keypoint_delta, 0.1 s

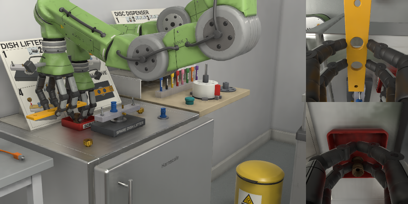R -231 391 1239, 0 100 0, 80 1 -60, 0, tips 18 -5 145, 18 5 145, -18 13 146, -18 -12 145. L -246 296 1002, 0 100 0, -80 0 60, 26, tips 18 20 146, 18 -21 146, -18 -21 146, -18 21 146. Base. Camera 422, 0 27 96, 100 -1 0

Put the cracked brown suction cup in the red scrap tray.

R500505500500500501500500501t500518489i500472482m500470484r500529483 L500500500511500491488500509t500479490i500531486m500532485r500469485 B500500500
